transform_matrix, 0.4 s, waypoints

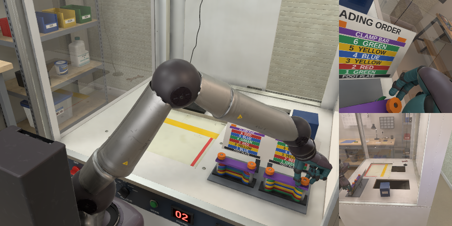R 455 -470 86, -2 0 -100, 77 -63 -2, 30, tips 15 24 124, 24 70 125, 6 70 125, -10 41 62, -22 40 56. Base. Camera -337 -417 693, 78 40 -49, 46 -89 1
matrix: 0.632 0.775 -0.023 0.455 0.775 -0.632 0.003 -0.470 -0.013 -0.020 -1.000 0.086; gripper: 0.030; thumb: 0.015 0.024 0.124; index: 0.024 0.070 0.125; middle: 0.006 0.070 0.125; ring: -0.010 0.041 0.062; little: -0.022 0.040 0.056
base: 0.000 0.000 0.000

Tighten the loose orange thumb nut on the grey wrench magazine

matrix: 0.098 0.995 0.003 0.454 0.995 -0.098 -0.001 -0.472 -0.001 0.003 -1.000 0.089; gripper: 0.031; middle: 0.007 0.070 0.125; ring: -0.010 0.040 0.065; little: -0.022 0.040 0.059
